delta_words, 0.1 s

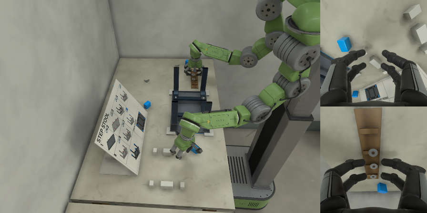R 197 978 1285, 2 97 24, -100 0 8, 31, tips 18 -24 130, 18 24 130, -18 24 131, -18 -24 130. L 66 932 618, -12 99 12, -73 0 -68, 37, tips 18 26 146, 18 -27 146, -18 -26 146, -18 27 146. Base. Camera 1874, -3 71 70, 100 4 0

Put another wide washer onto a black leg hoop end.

R down 2i500500500m500500500r500500500 L right 0 close 1t500499500i500500500m500500500r500500500 B500500500
